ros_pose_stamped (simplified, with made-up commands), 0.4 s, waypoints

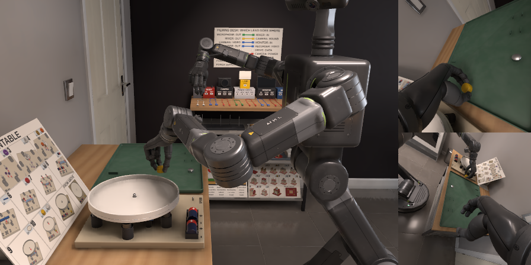R 357 -507 264, 0 0 -100, 32 95 0, 36, tips 15 21 124, 24 72 125, 6 72 125, -10 40 66, -21 39 60. L 490 -28 81, 0 0 -100, -71 70 0, 20, tips 15 -30 124, 24 -65 125, 6 -66 125, -11 -43 56, -22 -42 51. Base. Camera 356 1051 524, 1 -96 -28, -100 -1 1
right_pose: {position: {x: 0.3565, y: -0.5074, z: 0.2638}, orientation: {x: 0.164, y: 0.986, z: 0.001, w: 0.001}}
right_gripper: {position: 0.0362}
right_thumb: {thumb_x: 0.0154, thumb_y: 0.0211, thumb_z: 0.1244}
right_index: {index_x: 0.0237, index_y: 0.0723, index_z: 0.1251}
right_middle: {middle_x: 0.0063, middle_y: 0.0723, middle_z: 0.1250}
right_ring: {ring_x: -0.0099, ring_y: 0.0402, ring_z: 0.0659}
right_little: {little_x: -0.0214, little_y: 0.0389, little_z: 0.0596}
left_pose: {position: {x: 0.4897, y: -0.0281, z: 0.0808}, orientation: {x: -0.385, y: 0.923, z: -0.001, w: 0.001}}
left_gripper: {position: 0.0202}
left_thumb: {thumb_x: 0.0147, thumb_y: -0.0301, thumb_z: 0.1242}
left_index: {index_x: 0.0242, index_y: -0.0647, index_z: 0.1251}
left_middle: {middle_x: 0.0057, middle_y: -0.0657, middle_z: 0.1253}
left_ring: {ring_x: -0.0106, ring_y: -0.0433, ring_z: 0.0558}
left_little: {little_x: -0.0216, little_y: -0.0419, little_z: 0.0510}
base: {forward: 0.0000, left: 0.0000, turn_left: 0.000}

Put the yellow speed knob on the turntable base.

right_pose: {position: {x: 0.3566, y: -0.5082, z: 0.2637}, orientation: {x: 0.164, y: 0.986, z: 0.001, w: 0.000}}
right_gripper: {position: 0.0356}
right_thumb: {thumb_x: 0.0155, thumb_y: 0.0212, thumb_z: 0.1244}
right_index: {index_x: 0.0241, index_y: 0.0711, index_z: 0.1251}
right_middle: {middle_x: 0.0063, middle_y: 0.0724, middle_z: 0.1250}
right_ring: {ring_x: -0.0099, ring_y: 0.0407, ring_z: 0.0655}
right_little: {little_x: -0.0214, little_y: 0.0388, little_z: 0.0590}
left_pose: {position: {x: 0.4466, y: 0.0055, z: 0.0802}, orientation: {x: -0.249, y: 0.968, z: 0.000, w: -0.002}}
left_gripper: {position: 0.0061}
left_thumb: {thumb_x: 0.0161, thumb_y: -0.0447, thumb_z: 0.1202}
left_index: {index_x: 0.0230, index_y: -0.0584, index_z: 0.1233}
left_middle: {middle_x: 0.0056, middle_y: -0.0579, middle_z: 0.1225}
left_ring: {ring_x: -0.0103, ring_y: -0.0430, ring_z: 0.0558}
left_little: {little_x: -0.0209, little_y: -0.0410, little_z: 0.0518}
base: {forward: -0.0004, left: 0.0005, turn_left: 0.000}
